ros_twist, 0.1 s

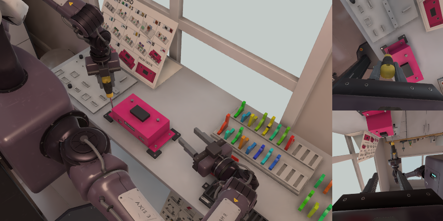R 374 -269 237, 14 99 -6, -99 14 4, 50. L 373 120 189, 0 0 -100, 83 -55 0, 31. Base. Camera -76 -599 1038, 46 44 -77, 69 -73 0

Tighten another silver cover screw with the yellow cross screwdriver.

right_twist: {linear: {x: 0.000, y: 0.000, z: 0.000}, angular: {x: 0.00, y: 0.00, z: 0.00}}
right_gripper: {position: 0.050}
left_twist: {linear: {x: 0.002, y: 0.003, z: -0.005}, angular: {x: -0.01, y: 0.01, z: -2.13}}
left_gripper: {position: 0.000}
cmd_vel: {linear: {x: 0.000, y: 0.000}, angular: {z: 0.00}}
